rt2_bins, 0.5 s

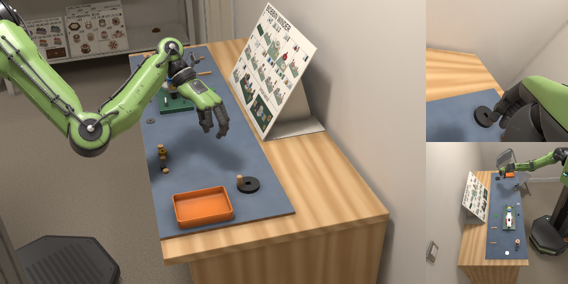R 439 -500 123, 0 -15 -99, 11 -98 15, 38, tips 15 20 125, 24 74 126, 6 73 125, -10 40 66. Base. Camera -178 -1345 780, 49 68 -55, 78 -62 -6

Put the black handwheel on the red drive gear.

0 116 92 128 121 129 96 153 128 128 128 128 128 128 128 128 128 128 128 128 128 128 128
